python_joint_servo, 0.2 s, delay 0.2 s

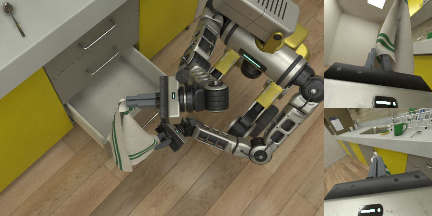R joints 101 -21 -23 46 -46 -102 42, 596 -114 1002, 67 -72 -17, -73 -68 0, 2. L joints 45 5 -73 82 -85 -66 106, 550 -52 677, 80 -10 59, -12 -99 0, 17. Torso joints 8. Camera 829 137 1765, -33 -22 -92, -68 73 6
right.servo_j([1.760, -0.359, -0.404, 0.797, -0.807, -1.786, 0.734])
right.gripper.move(0.002)
left.servo_j([0.790, 0.093, -1.276, 1.427, -1.481, -1.153, 1.848])
left.gripper.move(0.017)
torso.move(0.008)

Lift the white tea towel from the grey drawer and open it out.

right.servo_j([1.761, -0.359, -0.405, 0.796, -0.808, -1.786, 0.734])
right.gripper.move(0.000)
